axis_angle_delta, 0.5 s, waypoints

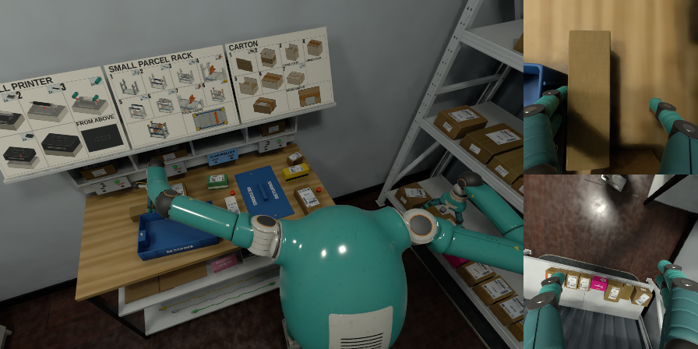R 199 -520 71, 0 0 -100, 87 50 0, 126, tips 0 -75 146, 12 74 147, -12 74 147. L 469 725 42, -5 37 -93, 99 14 0, 110, tips 0 64 145, 12 -63 147, -12 -63 146. Base. Camera -365 265 1084, 67 -5 -74, -11 -99 -3

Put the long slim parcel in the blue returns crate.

right position: 0.0 0.0 0.0; index: 0.0 0.0 0.0; middle: 0.0 0.0 0.0
left position: 0.2 0.0 -1.0; rotation: 0.23 -0.48 -0.85 0.3; gripper: 11.0; thumb: 0.0 0.1 0.0; index: 0.0 0.1 0.0; middle: 0.0 0.0 0.1
base: 0.0 0.0 0.0
